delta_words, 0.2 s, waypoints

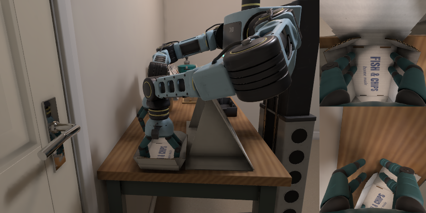R -52 319 859, -18 98 2, 96 17 22, 30, tips 19 -23 131, 19 23 131, -19 23 131, -19 -23 131. L -10 343 640, 0 100 0, -99 0 15, 75, tips 19 46 131, 19 -46 131, -19 -46 131, -19 45 131. Base. Camera 359, -1 27 96, 100 4 0

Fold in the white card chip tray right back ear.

R right 20 down 16 near 9 ccw 4 tipright 4 close 1t500499500i500500500m500500500r500500500 L down 8 near 1 tipaway 0 close 1t500500500i500502501m500503500r500505501 B500500500
